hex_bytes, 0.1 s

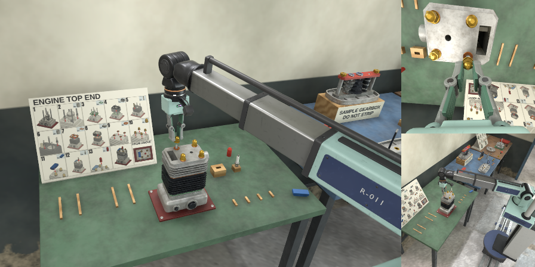R -33 598 920, 6 99 -11, -87 0 -49, 14. Base. Camera 850, 4 54 84, 100 -8 0

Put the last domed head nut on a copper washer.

7FA7FF83F800800800EDF800800800
